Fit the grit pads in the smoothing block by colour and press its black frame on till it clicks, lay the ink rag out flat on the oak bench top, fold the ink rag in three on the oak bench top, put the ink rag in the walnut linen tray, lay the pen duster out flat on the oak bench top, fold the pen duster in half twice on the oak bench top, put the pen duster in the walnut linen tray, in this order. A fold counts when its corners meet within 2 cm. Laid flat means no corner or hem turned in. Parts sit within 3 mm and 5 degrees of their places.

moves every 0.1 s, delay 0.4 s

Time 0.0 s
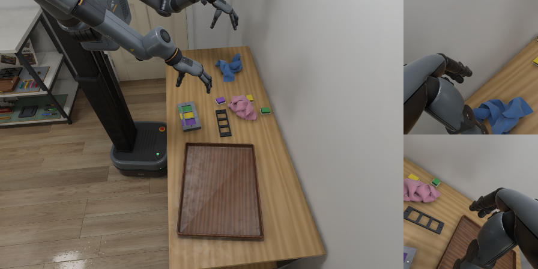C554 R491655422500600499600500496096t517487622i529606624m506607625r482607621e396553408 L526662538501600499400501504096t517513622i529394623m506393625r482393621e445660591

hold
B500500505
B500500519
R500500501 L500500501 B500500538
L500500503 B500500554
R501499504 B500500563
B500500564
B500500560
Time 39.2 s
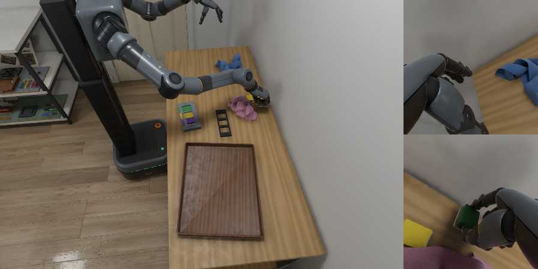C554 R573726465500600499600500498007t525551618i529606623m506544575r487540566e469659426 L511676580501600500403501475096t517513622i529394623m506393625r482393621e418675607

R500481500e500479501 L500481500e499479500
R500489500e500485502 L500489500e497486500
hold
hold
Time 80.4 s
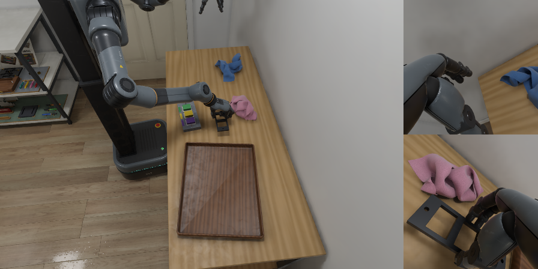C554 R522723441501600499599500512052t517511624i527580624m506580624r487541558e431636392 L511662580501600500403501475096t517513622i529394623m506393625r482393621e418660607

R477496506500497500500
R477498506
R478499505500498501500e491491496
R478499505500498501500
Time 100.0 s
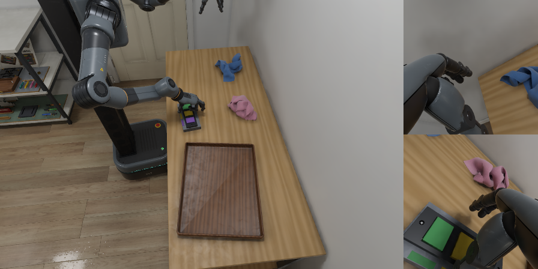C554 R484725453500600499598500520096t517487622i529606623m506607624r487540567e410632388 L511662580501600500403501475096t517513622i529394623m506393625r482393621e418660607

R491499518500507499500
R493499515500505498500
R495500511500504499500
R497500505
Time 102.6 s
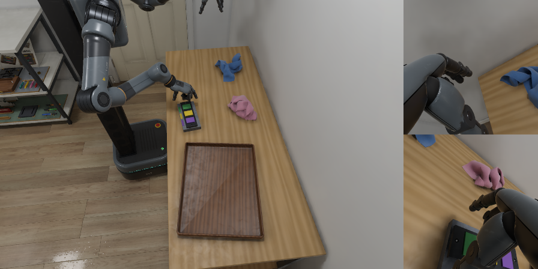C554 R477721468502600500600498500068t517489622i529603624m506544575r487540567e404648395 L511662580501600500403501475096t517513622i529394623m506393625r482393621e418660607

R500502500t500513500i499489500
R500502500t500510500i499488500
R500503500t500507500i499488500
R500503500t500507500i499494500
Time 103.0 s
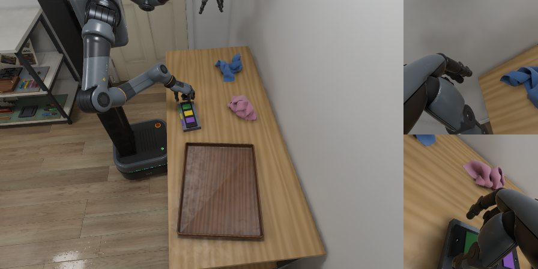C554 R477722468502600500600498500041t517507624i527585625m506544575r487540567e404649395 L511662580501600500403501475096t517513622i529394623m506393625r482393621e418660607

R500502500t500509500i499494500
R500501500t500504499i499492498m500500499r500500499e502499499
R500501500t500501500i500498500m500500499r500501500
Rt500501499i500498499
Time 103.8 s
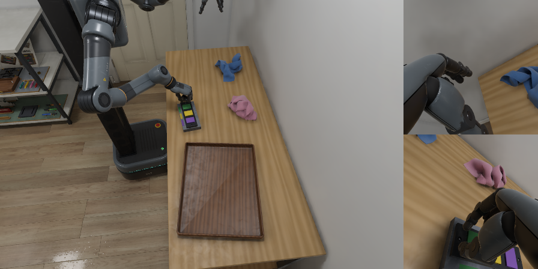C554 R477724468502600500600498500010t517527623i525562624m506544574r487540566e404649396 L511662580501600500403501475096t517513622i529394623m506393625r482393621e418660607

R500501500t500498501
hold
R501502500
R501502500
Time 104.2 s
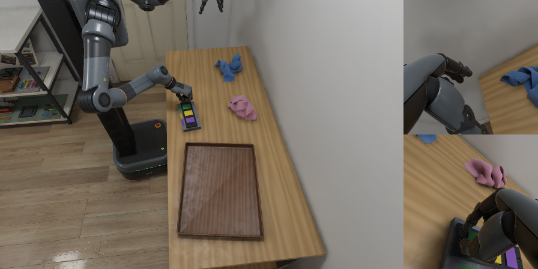C554 R477724468502600500600498500004t517532623i525560624m506544574r487540566e404649396 L511662580501600500403501475096t517513622i529394623m506393625r482393621e418660607

R501503499
R501504499
R501504500
R500504500
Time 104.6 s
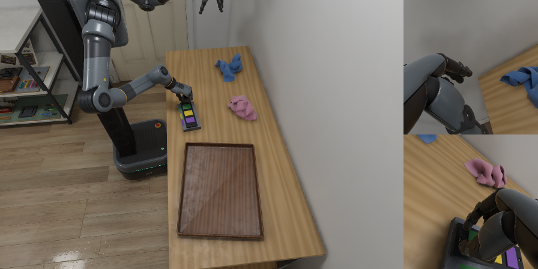C554 R477725468502600500600498500008t517529624i525563625m506544575r487540567e404650396 L511662580501600500403501475096t517513622i529394623m506393625r482393621e418660607

R500504500
R500504500
R499506500
R499507499t500499500
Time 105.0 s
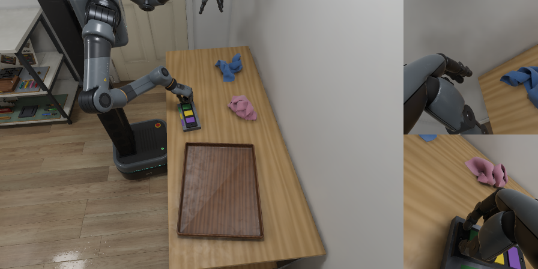C554 R477726468502600500600498500008t517529624i525563625m506544575r487540567e404650396 L511662580501600500403501475096t517513622i529394623m506393625r482393621e418660607

R500509499500500500500
R500510499
R500511498
R500512498
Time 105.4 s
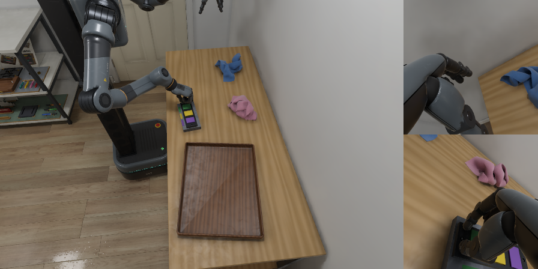C554 R477727468503600500600497500007t516530623i525563625m506544575r487540567e404651397 L510661580501600500403501475096t517513622i529394623m506393625r482393621e418660607

Rt502498501
R500513498t502497501
Rt502501500i500496499m500500499r500500499
Rt502506499i499492498m500500497r500500497
Rt502510498i499489496
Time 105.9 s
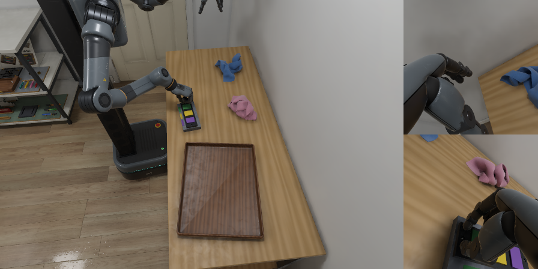C554 R477727469502600500600498500007t515530623i525563625m506544575r487540567e404651397 L510661580501600500403501475096t517513622i529394623m506393625r482393621e418660606

Rm500500497r500500497
Rt502497502i501507502m500500502r500500502
Rm500500503r500500503
R502511497t503495503i501509503
R501508497
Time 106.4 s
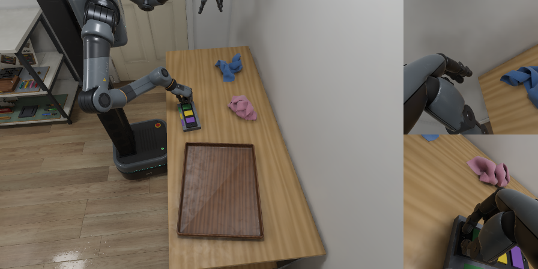C554 R477727469502600500600498500001t515532622i524554622m506544572r487540564e404651397 L510661580501600500403501475096t517513622i529394623m506393625r482393621e418660606

R500504497t503496502
R500499498t503496502
R500494498e501495496
R501490494
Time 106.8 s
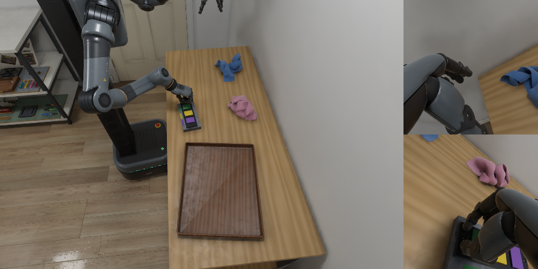C554 R477727469502600500600498500006t516531623i525563625m506544575r487540567e404651397 L510661580501600500403501475096t517513622i529394623m506393625r482393621e418660607

R503489487t499501499
R505493479t498502498
R506496475
R506499474t499501499
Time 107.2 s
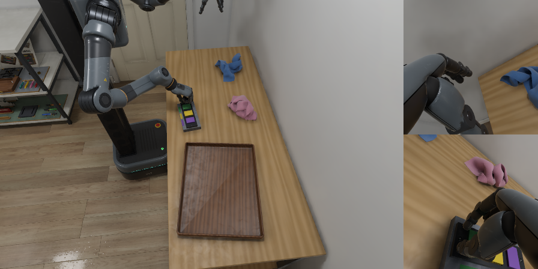C554 R477725468502600500600498500011t519527625i525564625m506544575r487540567e405650396 L511662580501600500403501475096t517513622i529394623m506393625r482393621e418660607

R506500475
R505500475e500479492
R505499475
R505499475
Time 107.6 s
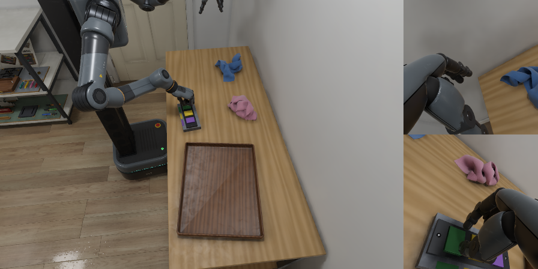C554 R480722458502600500600498500009t517529623i525564625m506544575r487540567e404642391 L511661580501600500403501475096t517513622i529394623m506393625r482393621e418660607

R506500474
R506501475
R505501476e500486497
R504502478
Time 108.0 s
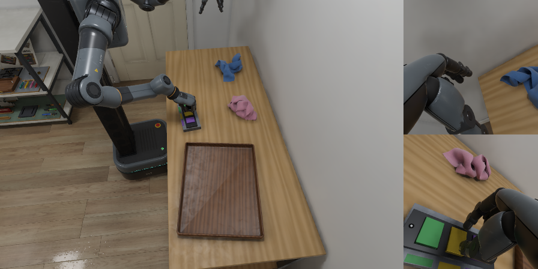C554 R482722448503600500600497500008t517529623i525564625m506544575r487540567e404633388 L511662580501600500403501475096t517513622i529394623m506393625r482393621e418660607

R504503481
R503505485
R503505488
R502505491
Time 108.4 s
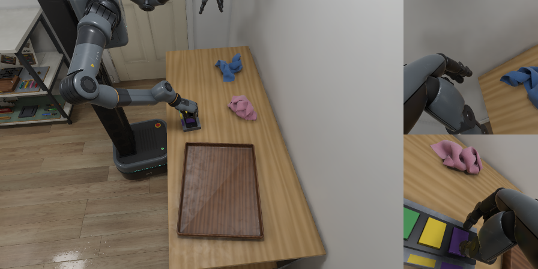C554 R485722437502600500600498500008t517529623i525564625m506544575r487540567e403626386 L511661580501600500403501475096t517513622i529394623m506393625r482393621e418660606

R501503494
hold
hold
hold
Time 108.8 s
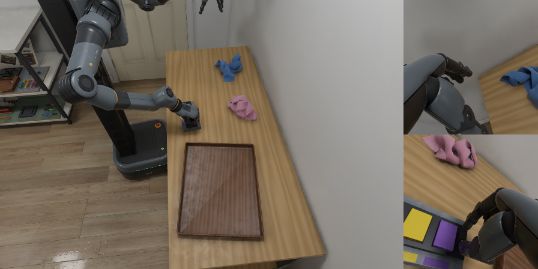C554 R486724431503600500600497500008t517529623i525564625m506544575r487540567e403625386 L511662580501600500403501475096t517513622i529394623m506393625r482393621e418660607

R500501500
R500502500
R500502500
R500502500
R500503500
R500504501
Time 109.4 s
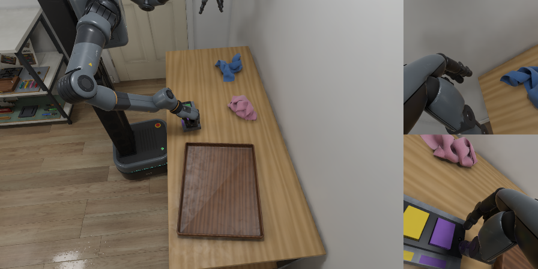C554 R486725430503600500600497500008t517529623i525564625m506544575r487540567e402625386 L511662580501600500403501475096t517513622i529394623m506393625r482393621e418660607

R500504501
R500504500
R500505499
R500507499
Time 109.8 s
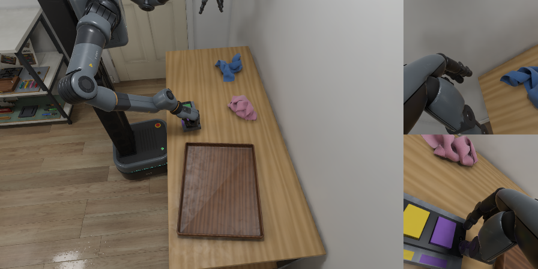C554 R486726430503600500600497500008t517529623i525564625m506544575r487540567e402626386 L511662580501600500403501475096t517513622i529394623m506393625r482393621e418660607

R500508499t501501501
R499510499
R499511498
R499512498
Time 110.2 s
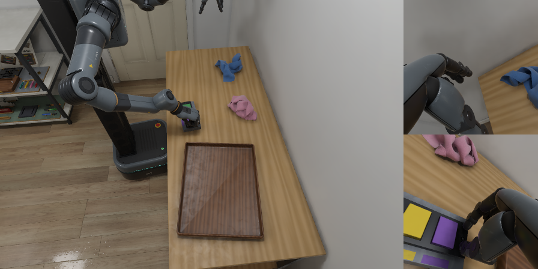C554 R486727430503600500600497500009t516529623i525564625m506544575r487540567e402627386 L510661580501600500403501475096t517513622i529394623m506393625r482393621e418660607

R500513498t503500501
R500514497
hold
Rt504500501
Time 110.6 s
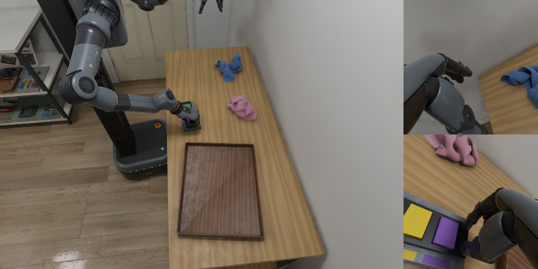C554 R486727430502600500600498500008t515530623i525564625m506544575r487540567e403627386 L510661580501600499403501475096t517513622i529394623m506393625r482393621e418660606

hold
Rt505499501
hold
hold
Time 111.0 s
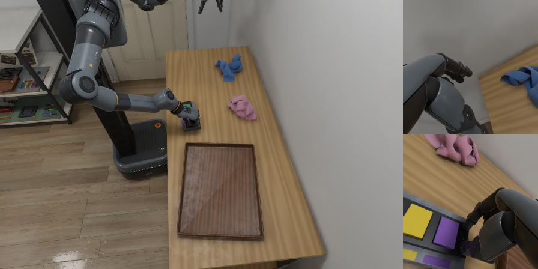C554 R486727431502600500600498500007t515530624i525564625m506544575r487540567e403627386 L510661580501600499403501475096t517513622i529394623m506393625r482393621e418660606

R500512498
R500510498t505499500
R500507498e495506502
R500504498t505499500
R500500499
R500497500
R500496501
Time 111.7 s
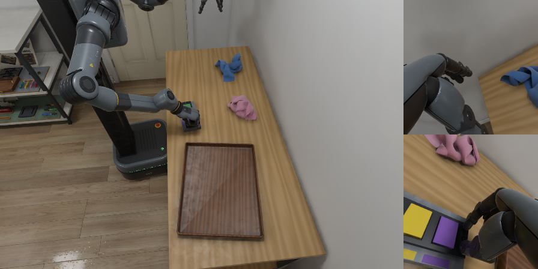C554 R486727430502600500600498500008t516529624i525564625m506544575r487540567e403627386 L510661580501600500403501475096t517513622i529394623m506393625r482393621e418660607

R500495501t497500500
R500497500t496501500
hold
hold
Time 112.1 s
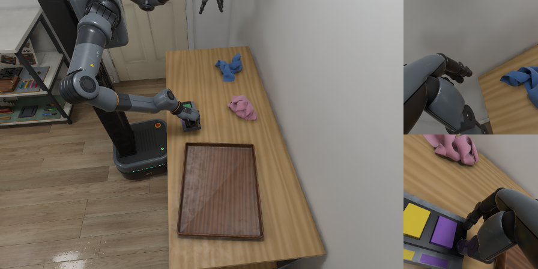C554 R487726430502600500600498500009t521529624i525564625m506544575r487540567e403626386 L511662580501600500403501475096t517513622i529394623m506393625r482393621e418660607

hold
R499500501500499500500t500497500i500503500
R499500501500498500500t500491500i501508500
R499499502500497500500t500486500i501513500
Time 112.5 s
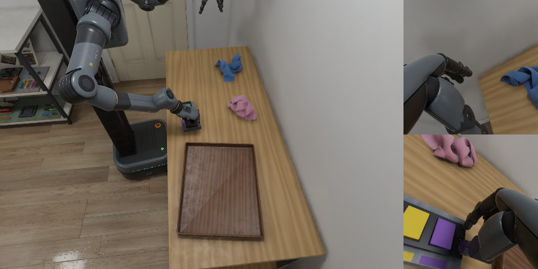C554 R487725430503600500600497500008t517529624i525564625m506544575r487540567e403625386 L511661580501600500403501475096t517513622i529394623m506393625r482393621e418660607

R499499502500496501500t500483500i502516500
R499499503500495501500t500482500i502517500
R499499503500495501500t500487500i501513500
R499499502500496500500
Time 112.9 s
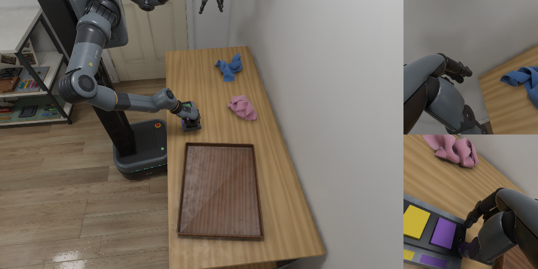C554 R486725430503600500600497502016t517524624i526569625m506544575r487540567e403625386 L511661580501600500403501475096t517513622i529394623m506393625r482393621e418660607

R499499501500498500500
hold
hold
hold
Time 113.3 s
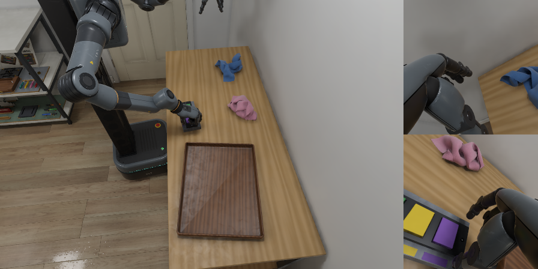C554 R486724431501600500600499509045t517505624i527588625m506544575r487540567e404623385 L511662580501600500403501475096t517513622i529394623m506393625r482393621e418660607

R500502500
R500504500
R499505500
R500506500500499500500
R500507500
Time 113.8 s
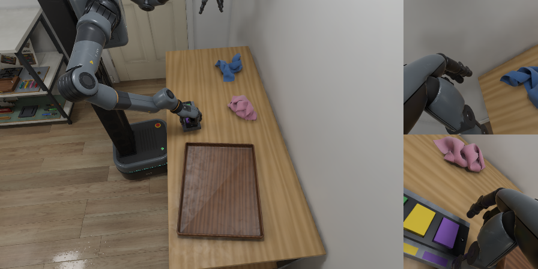C554 R486724431501600500600499510047t517503624i527589625m506544575r487540567e404622385 L511662580501600500403501475096t517513622i529394623m506393625r482393621e418660607

R500507500
R499506500
R500504500
hold
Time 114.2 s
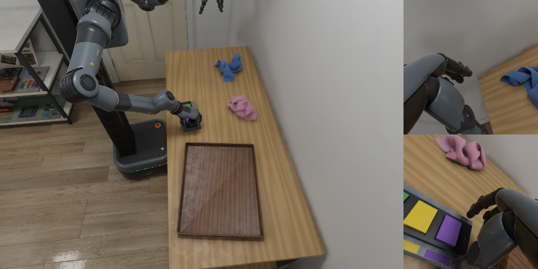C554 R486727431502600500599499510047t517503624i527589625m506544575r487540567e404624386 L511662580501600500403501475096t517513622i529394623m506393625r482393621e418660607

hold
R500500500
hold
Rt500502500i500498500
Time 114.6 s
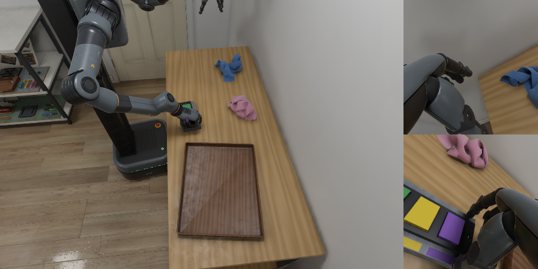C554 R486729431501600500599499510047t517503624i527589625m506544575r487540567e404627386 L511662580501600500403501475096t517513622i529394623m506393625r482393621e418660607

Rt500504500i500495500
hold
Rt500503500i500495500
Rt500503500i500495500
Rt500503500i500495500
Rt500503500i500495500
Rt500503500i500501500
Rt500503500i500501500
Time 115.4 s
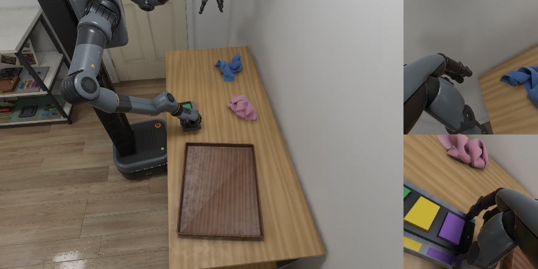C554 R486729431501600500599499510042t517506624i527584625m506544575r487540567e404627386 L511662580501600500403501475096t517513622i529394623m506393625r482393621e418660607

Rt500503500
Rt500504500
hold
Rt500504500
Rt500503500i500496500
Rt500508499i499490499m500500497r500500497
Rt501512499i499486498
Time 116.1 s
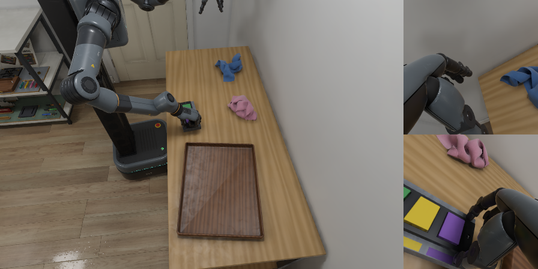C554 R486729431501600500599499510036t517511624i527583625m506544575r487540567e404627386 L511662580501600500403501475096t517513622i529394623m506393625r482393621e418660607

Rt501512499m500500497r500500497
Rt501514499i499486499m500500497r500500497
Rm500500497r500500497
R500499500m500500497r500500497
R500498500i499487498m500500497r500500497
R500498500
R500497500m500500497r500501498
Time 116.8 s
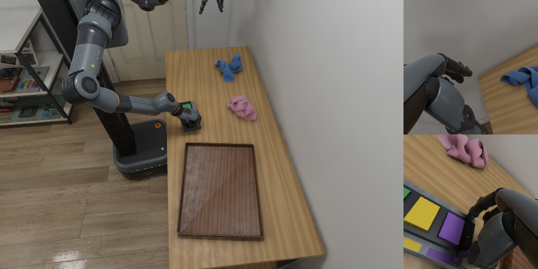C554 R486729431501600500599499510034t517512623i527580625m506544571r487540563e404627386 L511662580501600500403501475096t517513622i529394623m506393625r482393621e418660607

hold
R500497501m500500497r500501498
R499499500t501507500i500495500m500501498r500501499
Rt501505499i500494499m500501500r500501500
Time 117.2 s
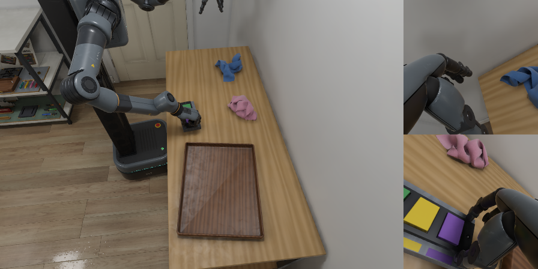C554 R486729431501600500599499510034t516512624i527580625m506544567r487540559e404627386 L511662580501600500403501475096t517513622i529394623m506393625r482393621e418660607

Rt501506499i500492499m500500501
Rt501507499
Rt501508499i499491499
Ri499491498
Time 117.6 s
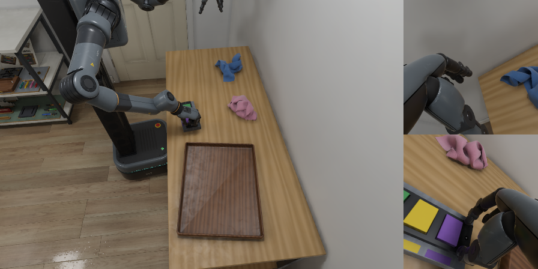C554 R486727431501600500599499510022t517520623i526574624m506544564r487542557e404625386 L511662580501600500403501475096t517513622i529394623m506393625r482393621e418660607

Rt501503500i500496500m500500502r500499502
Rt500493500i501506500m500500506r500499505
Rt500486500i501514500m500500506r500499505
Rt500484500i501515500m500500506r500500506
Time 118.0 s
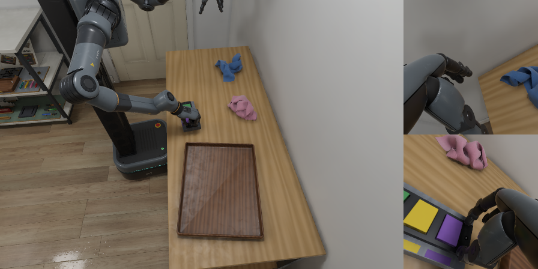C554 R486727431502600500599498511022t517520623i526574625m506545565r487542558e404625386 L511662580501600500403501475096t517513622i529394623m506393625r482393621e418660607

Rt500485500i501510500m500500505r500499505
R500500501t500494500i500503500
Rt500499500
Rt500502500
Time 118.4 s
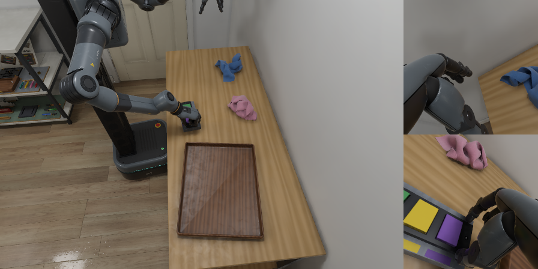C554 R486728431501600500599499511035t517512623i527582625m506544571r487541563e404625386 L511662580501600500403501475096t517513622i529394623m506393625r482393621e418660607

hold
hold
R500497500
R500494500
R500490500e505488497
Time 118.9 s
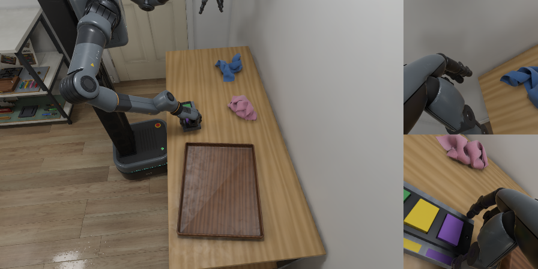C554 R486728432501600500599499510046t517504623i527588625m506544575r487540567e404626386 L511662580501600500403501475096t517513622i529394623m506393625r482393621e418660607

R500487500
R500484500
R500483500
R500484500
R501486502
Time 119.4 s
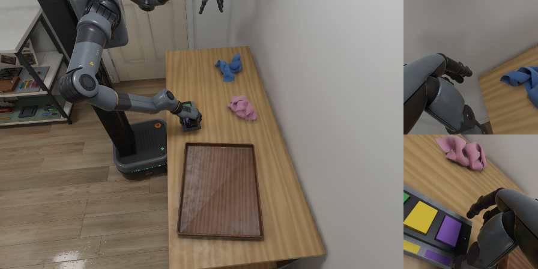C554 R486725431501600500599499510046t517504623i527588625m506544575r487540567e404623385 L511662580501600500403501475096t517513622i529394623m506393625r482393621e418660607

R503488505
R505488510499499500500
R508488515499497500500
R511488522500495500500
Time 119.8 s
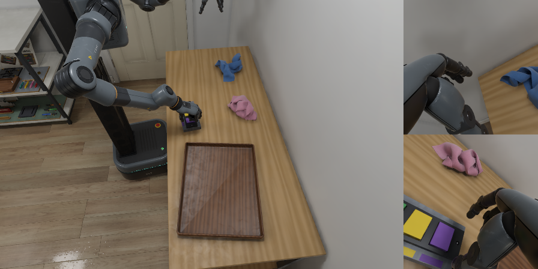C554 R486718432501600500599499510045t517504623i527588625m506544575r487540567e405616384 L511662580501600500403501475096t517513622i529394623m506393625r482393621e418660607

R514489528500495501500
R516489532500494501500
R518490535500493500500
R519491537500493500500
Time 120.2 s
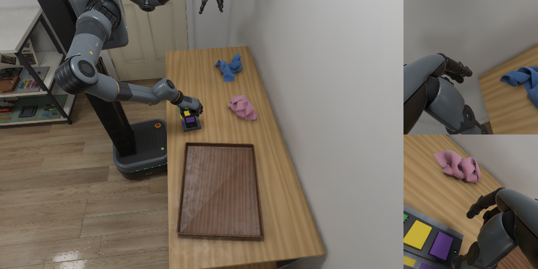C554 R488713436502600499599499513045t517504623i527588625m506544575r487540567e409612384 L511662580501600500403501475096t517513622i529394623m506393625r482393621e418660607

R520492538500493500500
R520493539500492500500
R520494539500492500500
R519495538500493500500
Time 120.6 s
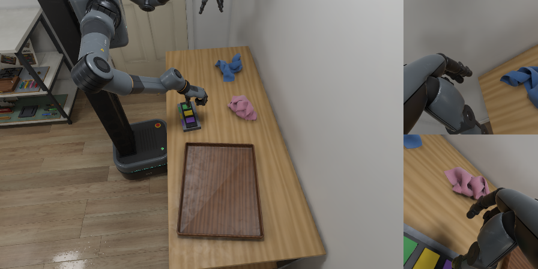C554 R494709449501600499598499521045t517504623i527588625m506544575r487540567e421612386 L511662580501600500403501475096t517513622i529394623m506393625r482393621e418660607

R518497536500493500500
R517498534501493500500
R517499531501494500500
R516500530500494500500
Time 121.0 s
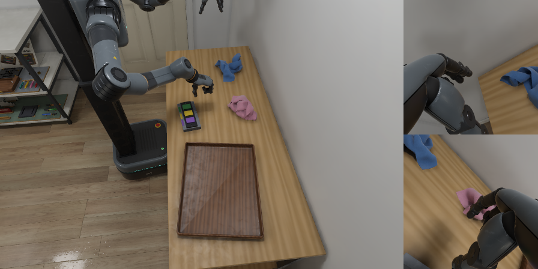C554 R502706466500600499595500532045t517504623i527588625m506544575r487540567e430625389 L511662580501600500403501475096t517513622i529394623m506393625r482393621e418660607

R516502530500493500500e523515519
R517502530500493500500
R517503530500494499500
R516504529501494499500
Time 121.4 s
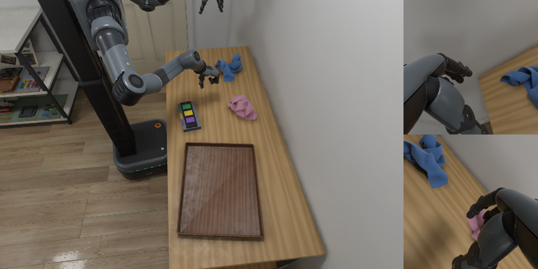C554 R510705481500600499591500541045t517504623i527588625m506544575r487540567e440636396 L511662580501600500403501475096t517513622i529394623m506393625r482393621e418660607

R516505529501493500500
R515506529500493500500
R515506528500494499500
R514507526500494499500
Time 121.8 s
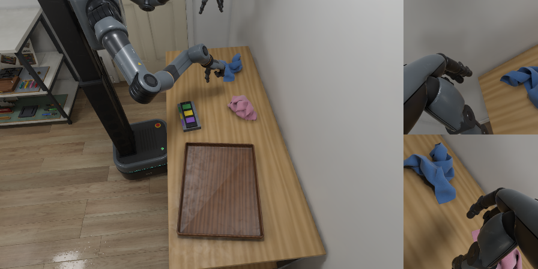C554 R517706494500600499586501550045t517504623i527588625m506544575r487540567e450643405 L511662580501600500403501475096t517513622i529394623m506393625r482393621e418660607

R512507523501495500500
R511506520501495500500
R510506517500496500500
R509506514500497500500
